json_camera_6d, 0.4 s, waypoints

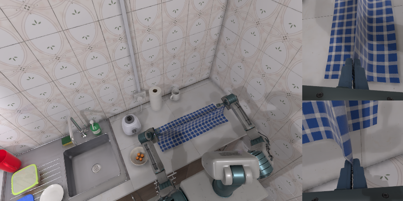R 637 39 1502, 21 23 95, -41 -86 30, 2. L 63 268 1375, 53 7 85, 41 85 -33, 2. Camera 2236, -8 -63 -77
{"right": {"position": [0.637, 0.039, 1.502], "rotation": [-0.890, 0.447, 0.087, -0.405, -0.865, 0.296], "gripper": 0.002}, "left": {"position": [0.063, 0.268, 1.375], "rotation": [0.744, -0.518, -0.422, 0.407, 0.853, -0.328], "gripper": 0.002}}

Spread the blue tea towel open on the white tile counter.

{"right": {"position": [0.619, 0.033, 1.567], "rotation": [-0.901, 0.435, -0.013, -0.411, -0.841, 0.352], "gripper": 0.003}, "left": {"position": [0.046, 0.262, 1.441], "rotation": [0.782, -0.556, -0.282, 0.413, 0.801, -0.432], "gripper": 0.000}}
